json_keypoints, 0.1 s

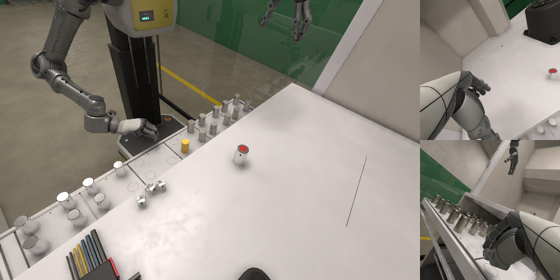R 420 -258 739, 41 51 -76, 59 48 65, 0, tips 18 46 132, 24 58 134, 7 59 134, -11 63 132. L 691 54 1211, 0 0 -100, -100 0 0, 104, tips 9 10 133, 25 -112 135, 6 -113 135, -11 -113 131. Camera 962 -581 1378, -40 56 -72, 73 68 12
{"right": {"points": [370.9, -319.7, 830.2, 413.8, -263.0, 733.0, 425.7, -253.4, 745.9], "thumb": [18.0, 45.7, 131.6], "index": [24.0, 57.7, 133.5], "middle": [6.6, 59.3, 133.8], "ring": [-11.2, 63.4, 131.5]}, "left": {"points": [691.4, 53.7, 1330.6, 629.2, 53.8, 1210.8, 752.9, 53.8, 1210.4], "thumb": [8.8, 9.9, 133.1], "index": [24.9, -112.5, 134.8], "middle": [6.5, -112.5, 135.3], "ring": [-11.4, -113.3, 131.3]}}

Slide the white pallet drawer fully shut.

{"right": {"points": [327.9, -318.0, 805.0, 380.7, -258.4, 714.1, 397.4, -249.0, 734.3], "thumb": [17.0, 38.6, 134.2], "index": [24.5, 62.7, 134.8], "middle": [6.6, 62.6, 134.9], "ring": [-11.2, 64.1, 130.8]}, "left": {"points": [691.1, 53.7, 1330.6, 629.1, 53.8, 1210.7, 752.8, 53.8, 1210.5]}}
